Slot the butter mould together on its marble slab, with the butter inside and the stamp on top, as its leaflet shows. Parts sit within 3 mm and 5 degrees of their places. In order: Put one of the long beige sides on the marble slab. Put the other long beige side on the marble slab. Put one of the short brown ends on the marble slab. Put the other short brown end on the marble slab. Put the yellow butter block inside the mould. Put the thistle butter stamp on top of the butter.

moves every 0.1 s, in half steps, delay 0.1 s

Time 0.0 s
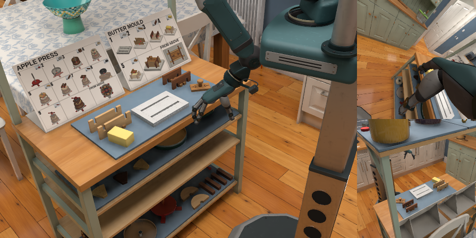C536 R519687507500600499400500494096t515488623i521606624m504606625e506556510

hold
B501500502
B502500508
B505500516
B508500525
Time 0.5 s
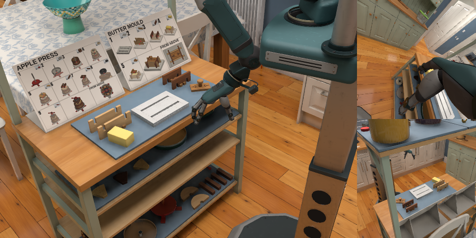C536 R519687506500600499400500492096t515488623i521606624m504606625e505556510

B510500533
B512500541
B515501548
B517501555
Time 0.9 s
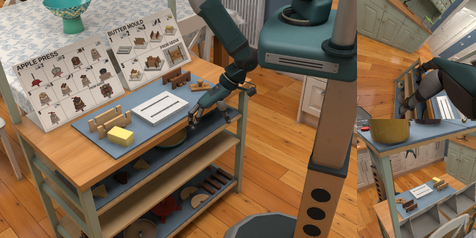C536 R515687500500600499402500482096t515488623i521606624m504606625e502556503

R499500498 B519501560
B521501566
B523501572
B524502576
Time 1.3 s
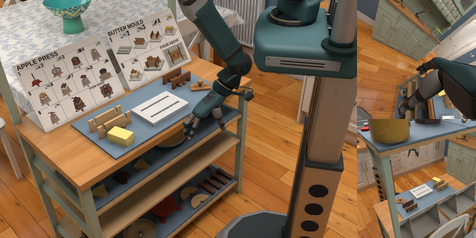C536 R511687488500600499407500464096t515488623i521606624m504606625e498556489

B525502580
B525502581
B526502583
B527502585
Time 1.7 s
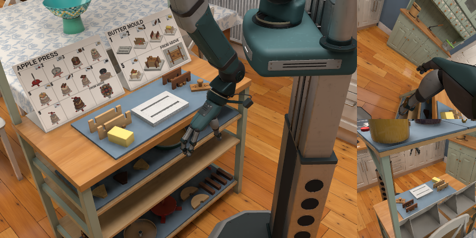C536 R508687472500600499418500443096t515488623i521606624m504606625e495556470

B527502585
B527502586
B526502584
B525502581
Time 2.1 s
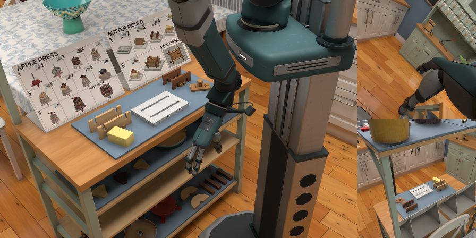C536 R510687455501600500434500425096t515488623i521606624m504606625e498556450

B524502579
B524502576
B523502571
B521502565
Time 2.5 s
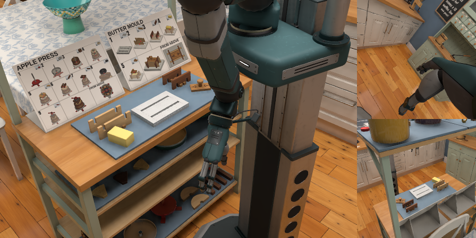C536 R515687440501600500453500412096t515488623i521606624m504606625e505556432

B519502559
B517501553
B514501546
B512501540
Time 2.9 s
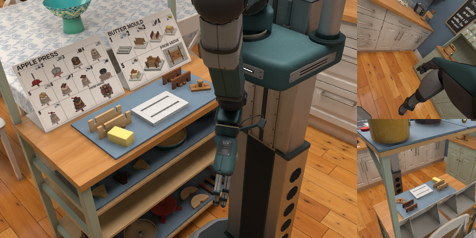C536 R521687430501600500469500405096t515488623i521606624m504606625e512556419

B510501533
B508501525
R498500501 B505501516
B503501508
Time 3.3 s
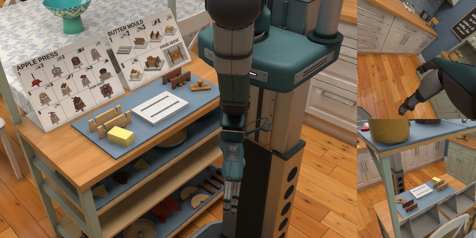C536 R525687425501600500478500403096t515488623i521606624m504606625e518556413

B506501502
B519501500
B535501498
B547500495
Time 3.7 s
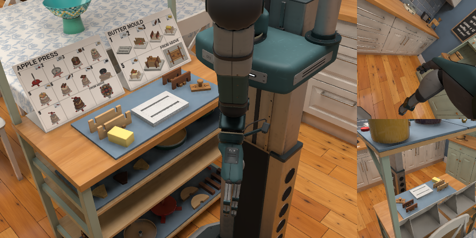C536 R523686422500600500479500402096t515488623i521606624m504606625e517556410

B553500493
B551500495
B542500496
B528500496
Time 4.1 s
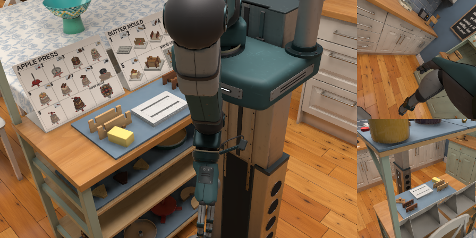C536 R505687406501600500479500402096t515488623i521606624m504606625e501556396

hold
hold
hold
hold
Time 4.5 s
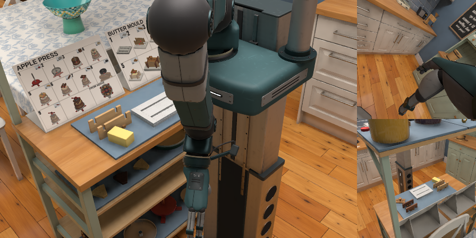C536 R501687403501600500477500403096t515488623i521606624m504606625e495556391

hold
hold
hold
Rt500501500i500499500m500499500 B500500500
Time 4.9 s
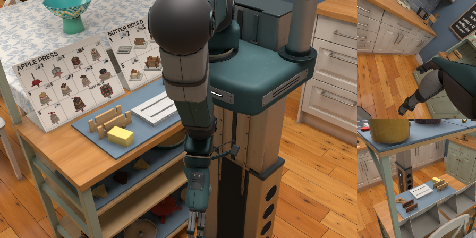C536 R502687403501600500478500402096t515488623i521606624m504606625e495556391

R494500502500502500500t500512501i500488501m500488500
R486502500500506500500t500512501i500486501
R474502501500510500500t500514501i500487500m500488500
R462500505500514500500t500513500i500488500m500488500
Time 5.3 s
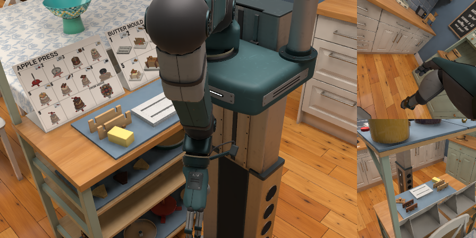C536 R500687403501600500475500403080t515499624i521593625m504595625e494556392

R450500508500520500500t500512500i500488500m500488500
R438500512500524500500t500512500i500488500m500488500
R425500515500528500500t500511500i500490500m500488500
R417498521501532502500t500508500i500495500m500495500
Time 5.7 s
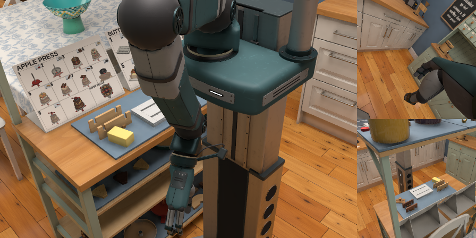C536 R489687405501600500460500408050t515514625i521578625m504580625e483556395

R411498526501534502500t500502500i500497500m500495500
R407498531501536502500t500498500i500499500m500499500
R406498541501536502500t500506499i500494499m500496499
R409500548501536502500t500502500i500499500m500498500
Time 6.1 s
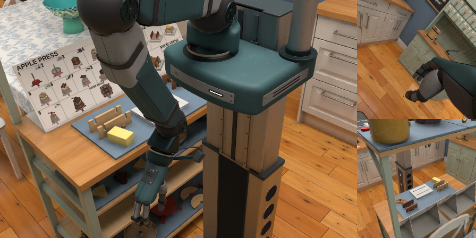C536 R471687410500600500439500421041t515518625i521573625m504575625e465553406

R410500556501536502500t500507499i500496500m500497500
R411502562501538502500t500499500i500502500m500500501
R415502567501538502500i500502500m500501500
R418500571501536502500m500501500
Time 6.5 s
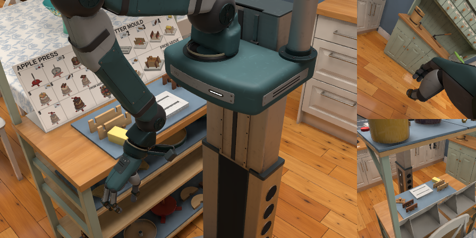C536 R452687422500600500420500440034t515523624i521571625m504572626e450551421

R422500576501536502500
R425500581501534502500
R432502584501534502500
R436502586501534502500
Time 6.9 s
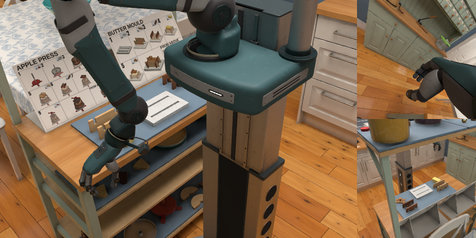C536 R436687437500600501407500463037t515521624i521573625m504573625e440550440

R441502590501532502500
R443502593501532502500
R448504597502532499500
R453504601502530499500
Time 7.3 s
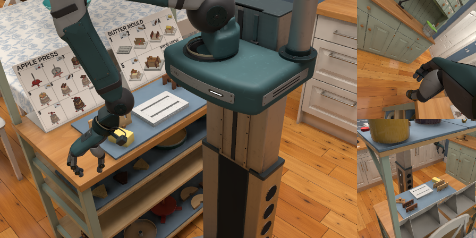C536 R424688455500600500401500486037t515521624i521573625m504573625e435549458

R460502603503530501500
R464500606501530502500
R470500604501528502500
R477502604501528502500
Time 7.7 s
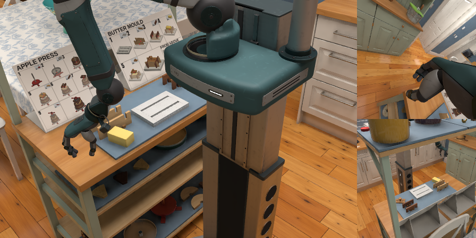C536 R416688476500600501400500508037t515521624i521573625m504573625e434548476

R483506605502528499500
R487510607502526499500
R489510607503526501500
R492510608501526502500
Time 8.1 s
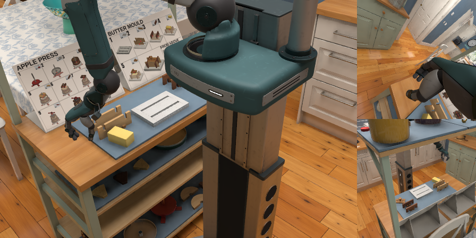C536 R412690497500600501404500527037t515521624i521573625m504573625e436549492

R498508609502526499500
R500510612502524499500
R503512613503524501500
R504514611503522501500
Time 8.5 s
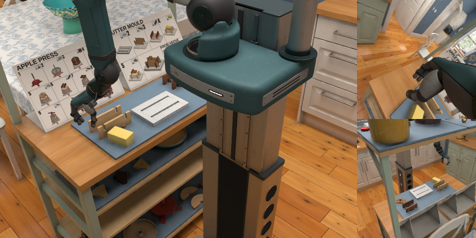C536 R410692520501600501410500544037t515521624i521573625m504573625e441551506

R508516609502522499500
R509514608500522500500
R511516607500520500500
R513520606503520501500
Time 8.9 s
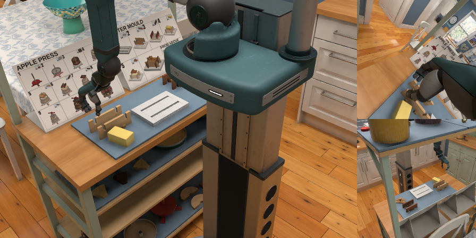C536 R411695542501600501419500558037t515521624i521573625m504573625e446555519

R511526604501518502500
R512528601500518500500
R510534595500514500500
R507540588503512501500
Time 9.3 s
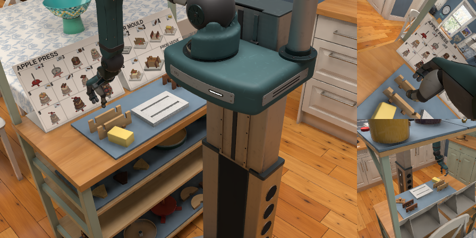C536 R413701563501600501427501568037t515521624i521573625m504573625e452562529

R503546571503510501500
R497548556500506500500
R495548535500504500500
R495544518
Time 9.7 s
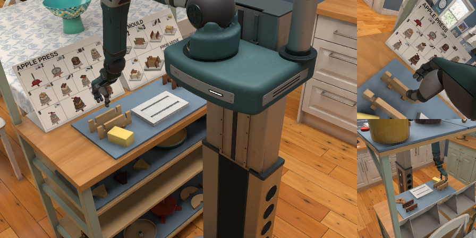C536 R413711577502600501431501573037t515521624i521573625m504573625e456574534

R497532507
R501520502
hold
hold
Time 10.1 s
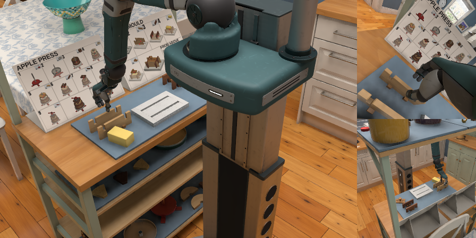C536 R413717578502600501432501573037t515521624i521573625m504573625e456582535

R500500500
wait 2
R501504497
R501508497
R501516494
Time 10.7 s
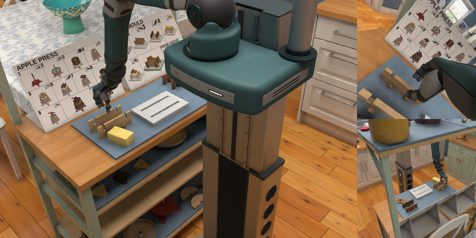C536 R413718578501600501432500573037t515521624i521573625m504573625e456583535

R501522494500498500500
R499526496
R499526496
R501524497501500502500
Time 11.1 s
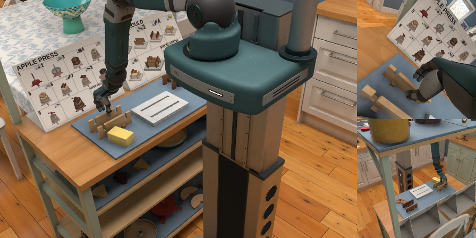C536 R413723577502600501431500573037t515521624i521573625m504573625e456587535

R500522500
R500518500
R500514500
hold
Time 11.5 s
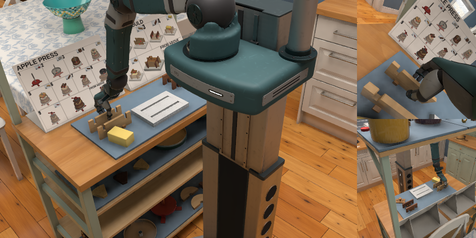C536 R413727577501600502431500573037t515521624i521573625m504573625e456592534

hold
hold
Rt500505500i500496500m500495500
hold
Ri500496500m500495500
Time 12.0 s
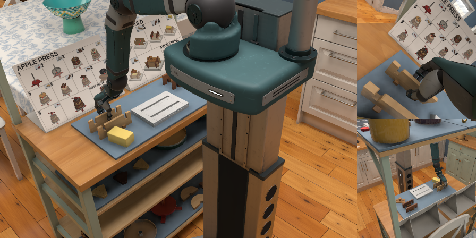C536 R413727577501600502431500573032t515523624i521571625m504570625e456593534

Rt500504500i500496500m500495500
Ri500496500m500495500
Rt500503500i500496500m500495500
Rt500504500i500495500m500495500
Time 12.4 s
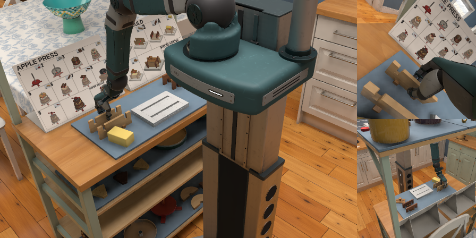C536 R413727577501600502431500573022t515528624i521566625m504564625e456593534

Ri500495500m500495500
Rt500504500i500495500m500494500
Rt500504500i500495500m500494500
Rt500504500i500495500m500494500
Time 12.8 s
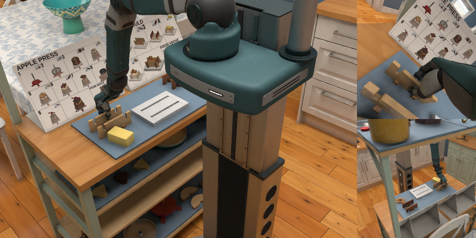C536 R413727577501600502431500573011t516532624i521560625m504558626e456593534

Rt500504500i500495500m500497500
Rt500499500i500495500m500500499
Ri500496500
Rt500507498i500497498m500496498
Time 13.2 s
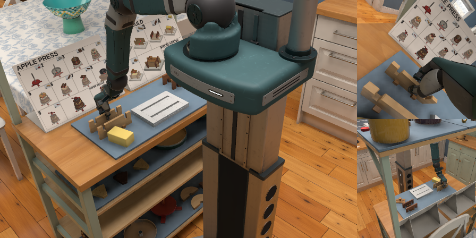C536 R413727577501600502431499573008t515532625i521555626m504556626e456593534

Rt501515496i499494497m500494498
Rt501519494i499491496m500493498
hold
Rt502516495m501493497
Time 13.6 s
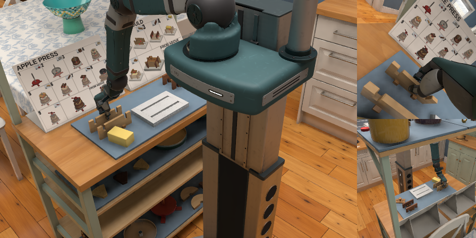C536 R413727577501600502431499573005t515534624i521555625m504555626e456593534

hold
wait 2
R502496499
R502490499
R500482500
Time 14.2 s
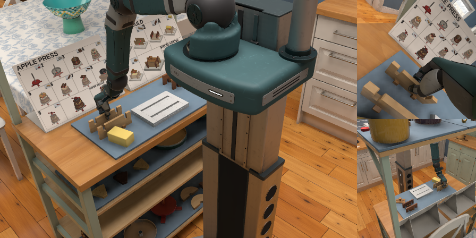C536 R413727577501600502431500573005t516535624i521554625m505555626e456593534

R502476499
R502472496
R502470499
R500472500
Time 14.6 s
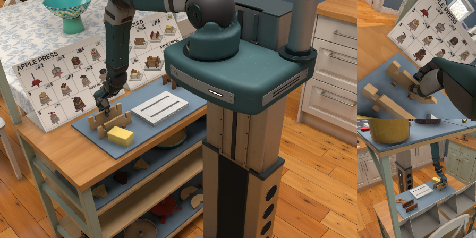C536 R413723577501600502431499573005t516535624i521555625m505554626e456588534

R500476500
R500482500
R500488500
R500492500
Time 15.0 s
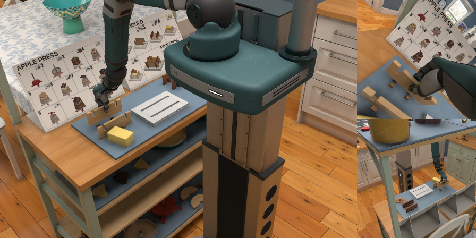C536 R413718577501600502431499573005t516535624i521555625m505554626e456583535

hold
hold
hold
Rt500515495m500492496 B497500500
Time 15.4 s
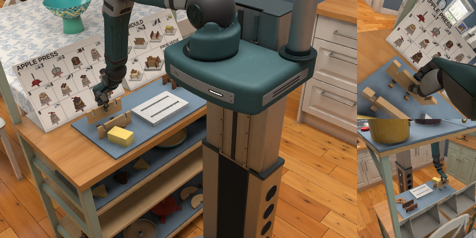C536 R413717577501600502431499573005t516535624i521555625m505554626e456582535

B487500500
B474500500
B461500500
B450500500
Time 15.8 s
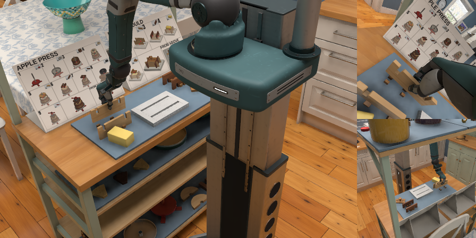C536 R418717581501600502431500573005t516535624i521555625m504554626e460582538

B442500500
B438500500
B436500499
B438500499
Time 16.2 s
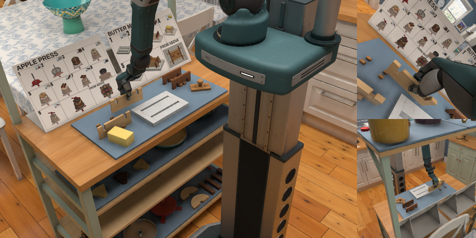C536 R437717598501600502431500573005t516535624i521555625m504554626e477582554

B444500499
B452500500
B464500500
B478500500
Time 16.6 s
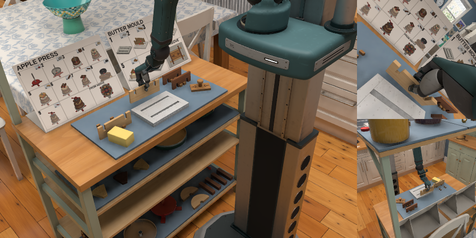C536 R454717614501600502431500573005t516535624i521555625m504554626e494582570

B491500500
hold
hold
hold
